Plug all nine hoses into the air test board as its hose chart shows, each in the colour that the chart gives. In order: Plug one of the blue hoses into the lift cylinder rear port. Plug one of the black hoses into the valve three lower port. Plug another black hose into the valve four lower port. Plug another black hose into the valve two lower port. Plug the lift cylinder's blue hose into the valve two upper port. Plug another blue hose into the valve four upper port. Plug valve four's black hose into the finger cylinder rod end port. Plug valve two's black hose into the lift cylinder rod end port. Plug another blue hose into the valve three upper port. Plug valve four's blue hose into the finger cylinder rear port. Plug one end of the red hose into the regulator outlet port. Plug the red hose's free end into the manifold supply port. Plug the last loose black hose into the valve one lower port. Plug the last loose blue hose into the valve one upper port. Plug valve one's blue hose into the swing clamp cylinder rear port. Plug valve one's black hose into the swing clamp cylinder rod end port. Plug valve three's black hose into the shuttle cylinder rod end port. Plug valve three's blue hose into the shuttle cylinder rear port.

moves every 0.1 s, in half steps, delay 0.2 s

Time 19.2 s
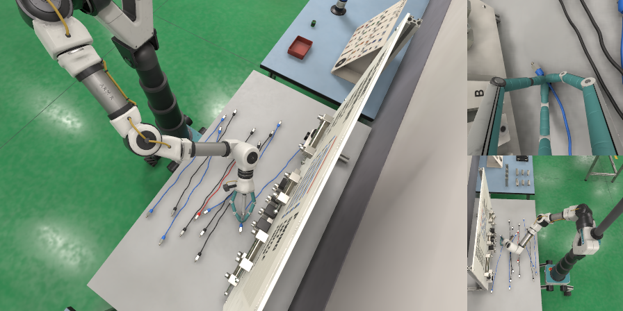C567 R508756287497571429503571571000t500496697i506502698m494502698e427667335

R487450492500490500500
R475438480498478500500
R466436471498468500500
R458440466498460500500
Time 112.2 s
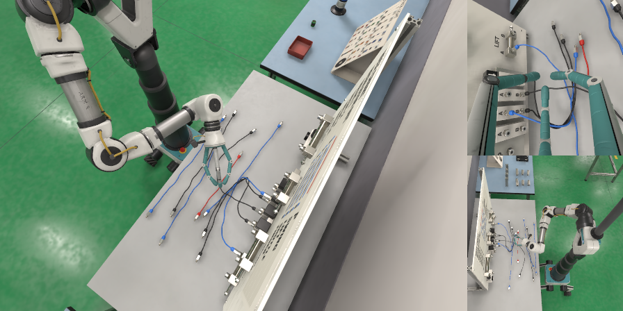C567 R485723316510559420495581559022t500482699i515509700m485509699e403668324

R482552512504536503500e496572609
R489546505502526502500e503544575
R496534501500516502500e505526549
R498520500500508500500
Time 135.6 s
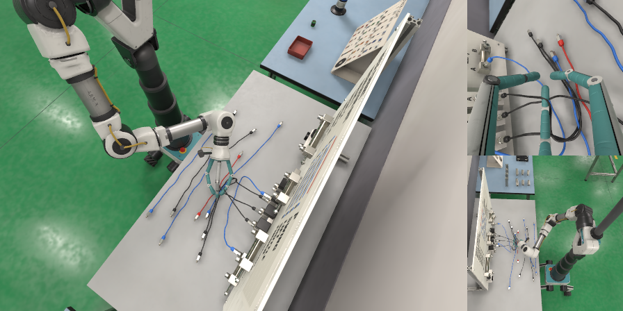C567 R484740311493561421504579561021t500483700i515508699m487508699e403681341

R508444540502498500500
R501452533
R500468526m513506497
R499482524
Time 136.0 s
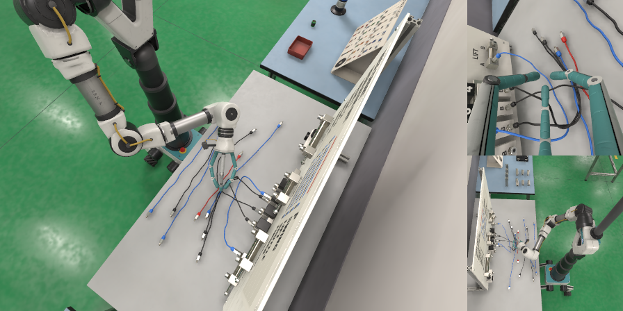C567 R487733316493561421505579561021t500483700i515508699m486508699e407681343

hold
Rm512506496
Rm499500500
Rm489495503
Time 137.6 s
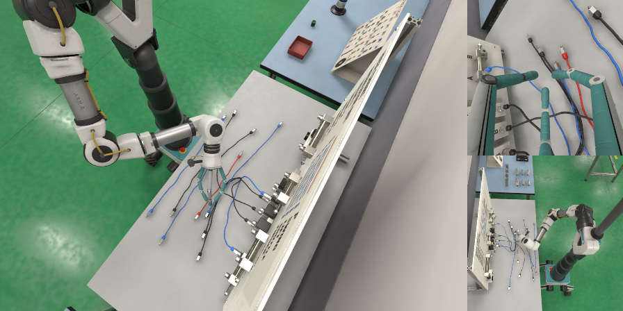C567 R476738302497569428503573569029t500479700i518510699m482511700e393677332

R490516488
hold
R498500500
hold
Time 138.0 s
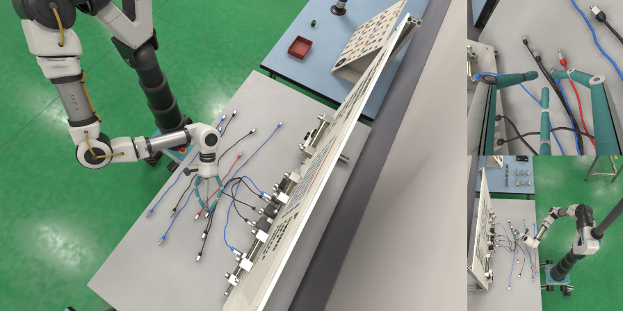C567 R473743298498570429502571570029t500479700i518510699m482511700e388676330

hold
hold
R499510494
R498524484
R496538473
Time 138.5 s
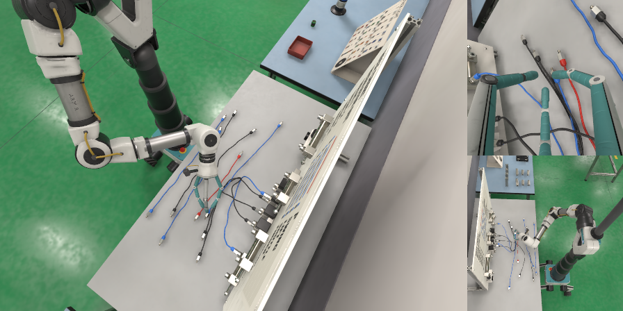C567 R473744297498571429502571571029t500479700i518510699m482511700e388676330

R496544473
R497542481
R497534492
R494520501
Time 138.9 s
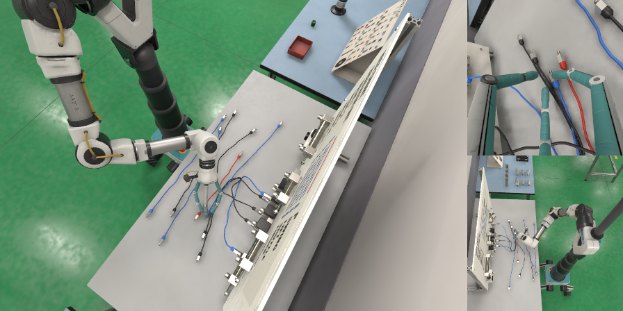C567 R472750293498570429502571570029t500479700i518510699m482511700e388676330

R489508506
R484502510
R484498510
R492492513
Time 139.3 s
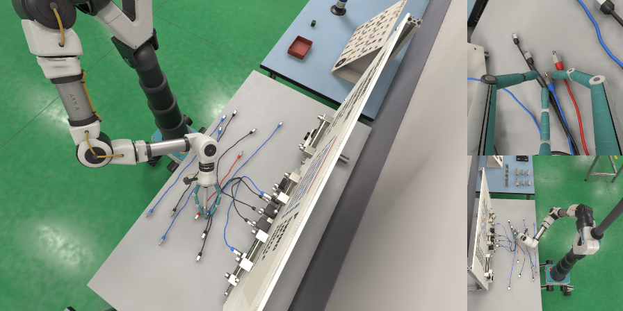C567 R471754293498570429502571570029t500479700i518510699m482510700e388677331

R502486516
R512482528
R519482537t500503500i498499500m503498500
R520486541t500505500i496498500m504497500
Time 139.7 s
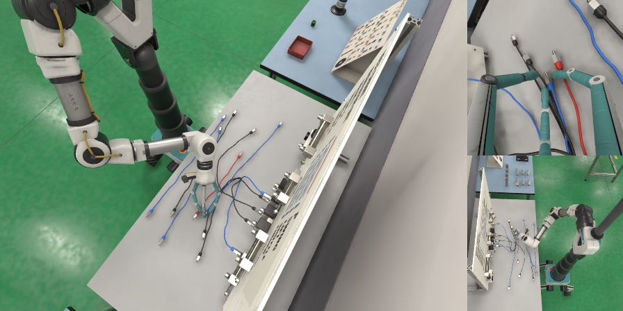C567 R470753294498571429502571571029t500479700i518510699m482510700e386677331

R519488537t500505500
R512492526t500503499m504498499
Rt500507498i492495498m509495497
Rt500501500i499500500m501500500
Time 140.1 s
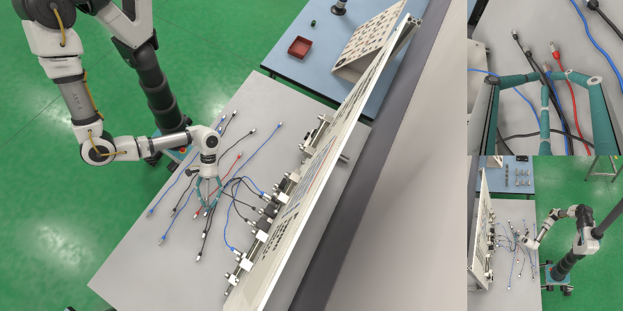C567 R474751300498571429502571570020t500484700i514508699m486508700e389678333

Rt500498501m498501501
hold
hold
R491508491m499501500
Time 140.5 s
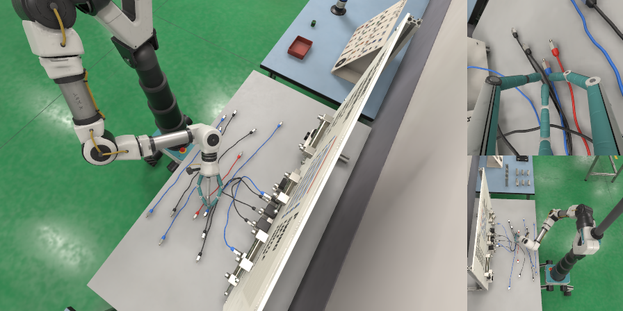C567 R474751301498571429502571570016t500485699i512508699m488507699e390679334

R486518482500502502500
R486522482
R491520491t500497500i503501500m497502500
R501510494
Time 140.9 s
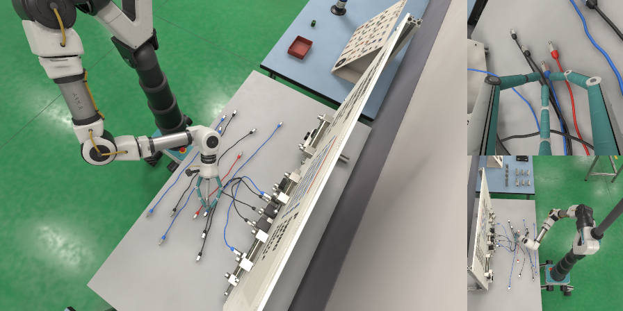C567 R473752299497570429502571570018t500484700i513508699m487508699e389678333

R505504493
R510498487t500496500i504502501m495503501
R512498486m494504501
Ri503502500m493504501
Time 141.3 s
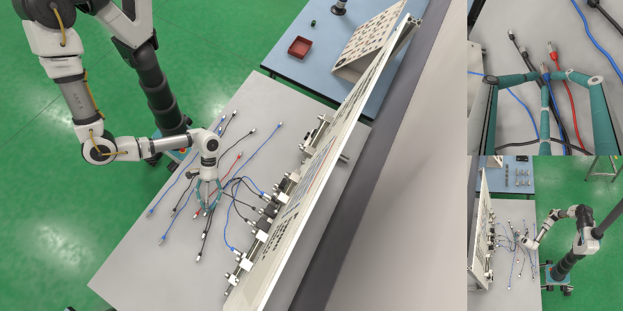C567 R473754298497570429502571570022t500481700i515509699m486508699e390678334

R505496497t500501500i499500500m496503501
R501490504t500502500m496503501
R500486512t500503500i498499500m500501501
R500486528t500505500i496497500m504499501
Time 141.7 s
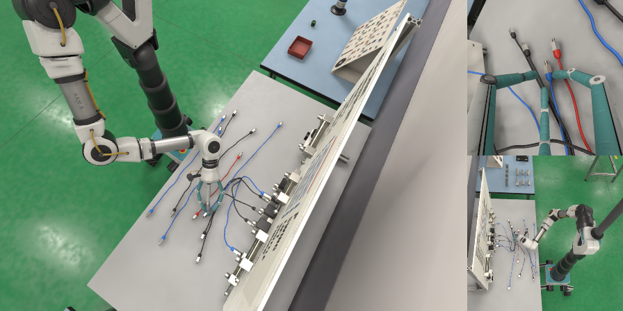C567 R474754296497571429502571571028t500479700i518511700m482509699e391678333

R500490540m504498500
R501494538t500501500i499499500m502499500
Rt500506499i493496498m507496498
Rt500501500i499500500m502499500
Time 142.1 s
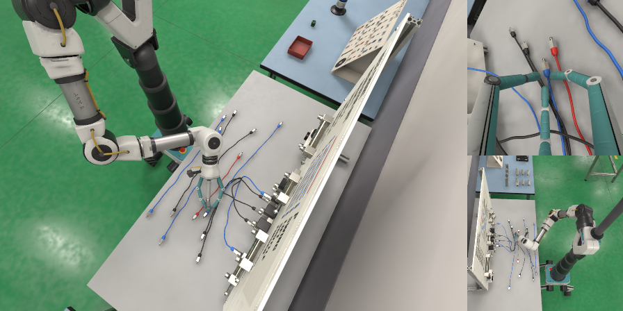C567 R474753300497571429502571571021t500484700i514508700m485509700e391679334

hold
hold
R502498500500506498500t500499500
R504498499502514498500
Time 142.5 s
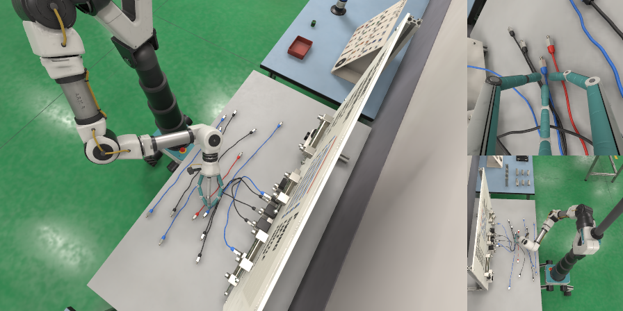C567 R474752302497570429502571570017t500485699i512507699m487507700e391679335

R507500495504524499500
R507500493504532499500
R507502491504534499500
R507504493504530499500
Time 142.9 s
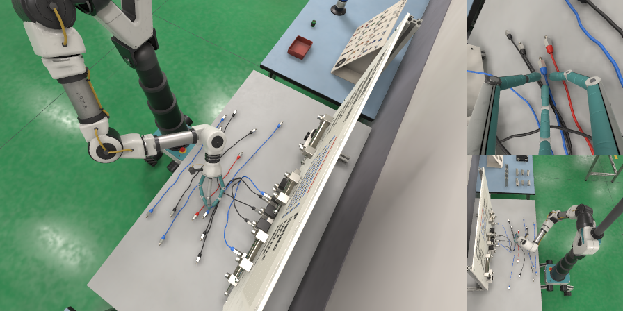C567 R475753301491572431509570571017t500485699i513508700m487508700e393680336

R505508495504520501500
R502510498502512500500
R500508500
R500506502t500503500i498498500m503499500
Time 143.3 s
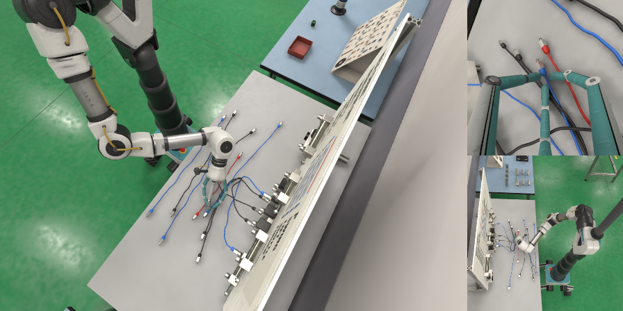C567 R475754300481573435520568570017t500485699i513508700m487508700e400681340

Rt500505500i496497500m504499500
R498506500i496497500
R498506500i496498499m503500500
R498506502t500508497i489494496m511496497
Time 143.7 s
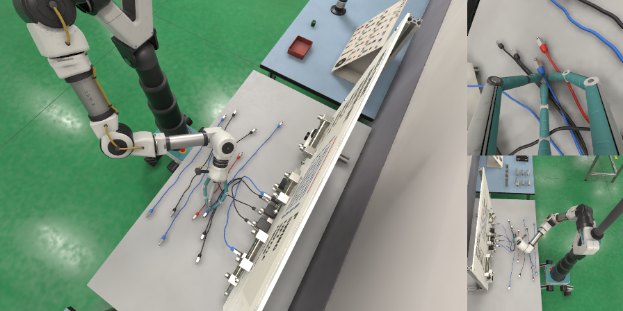C567 R475755300480573435522568570010t500489699i510505700m490504699e402681340

Rt500502499i498499499m502502500
Rt500506498i491496497m508498498
Rt500507498i489495496m510498497
Rt500512496i483491493m516494494
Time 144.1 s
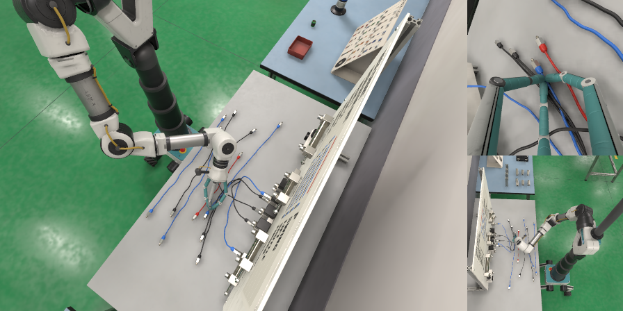C567 R475756300480573435522568570002t500492698i507503699m493501698e402681341

Rt500516494i478489490m521491491
Rt500516493i478488489m522491490
Rt500516493
hold
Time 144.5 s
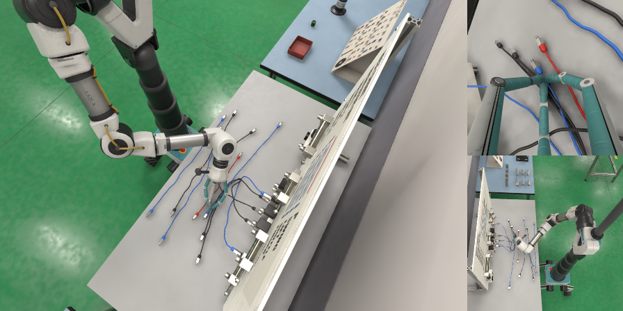C567 R475756300480573435522568570000t500494698i505502698m494500697e402681341

hold
R498494502
R496486501
R491474495e487490480
R483464490
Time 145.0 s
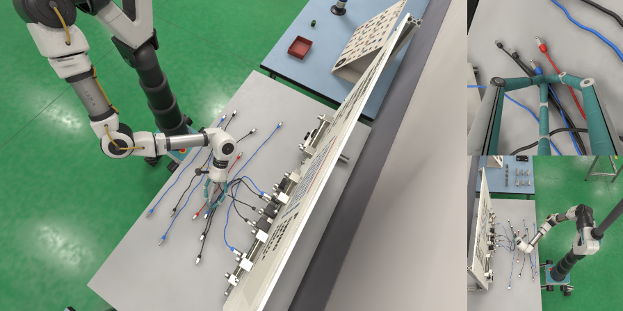C567 R475756300480573435522568570000t500495697i504502698m494501697e402681341

R480462485
R480468487
R485478492
hold
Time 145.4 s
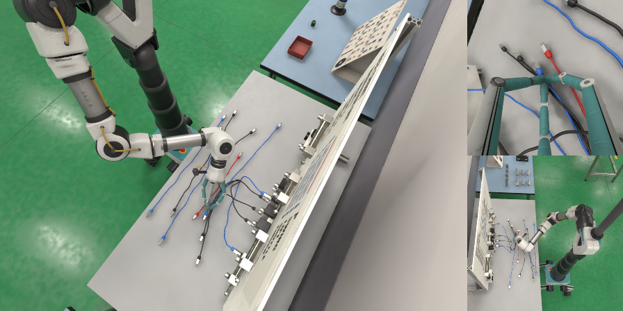C567 R473752298480574435522568570000t500495697i504503698m494501697e399680337

hold
hold
hold
R500492502
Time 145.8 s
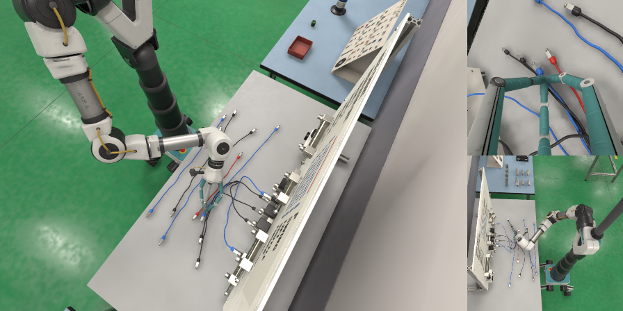C567 R471749297480574435522568570000t500495697i504503698m494501697e397679336

R500488502498498500500
R496480499498490500500
R494476499496480499500
R488476496494470497500
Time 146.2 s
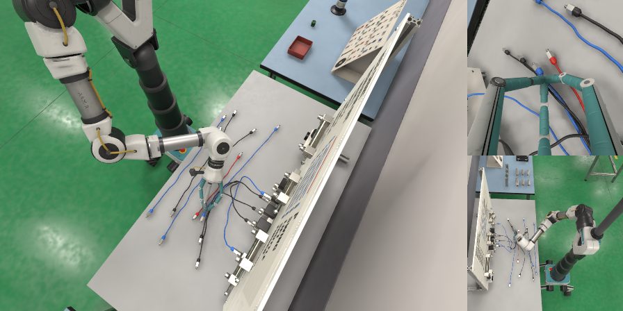C567 R471748297480573435521568570000t500495697i504503698m494501697e397679336

R486478496494462497500
R485480494494456497500
R485480494492452497500
R483482493492452497500
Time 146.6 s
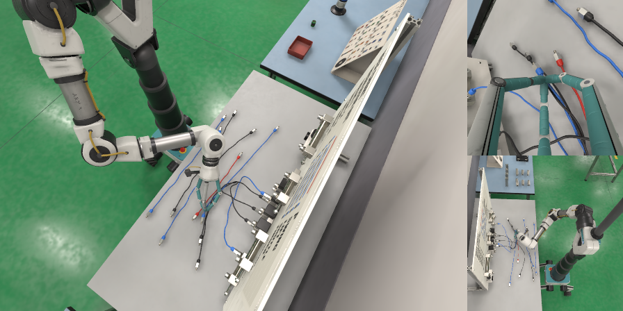C567 R471745296491572431512569571000t500495697i504503698m494501697e389677331

R482482495492452497500
R483480493492452497500
R485480494492452497500
R489480492492450497500
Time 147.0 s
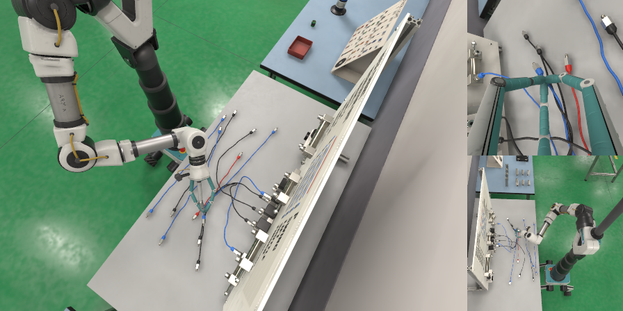C567 R470742294511569428494572569000t500495697i504503698m494501697e377671325

R493478495492450497500
R497474495492450497500
R501472496492452497500
R505472497494452497500
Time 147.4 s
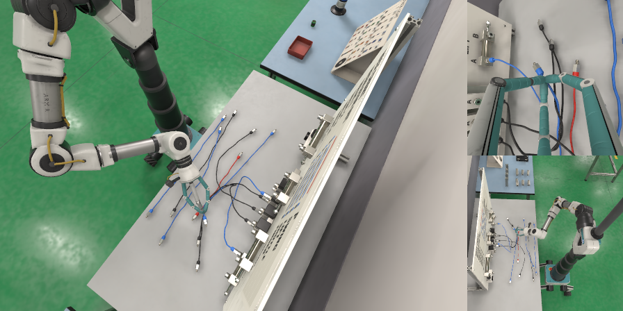C567 R469739293531566431477575562000t500495697i504503698m494501698e365662318

R505472497494452497500
R507470495492450497500m522490490
R507470495492450497500
R509470495492452497500
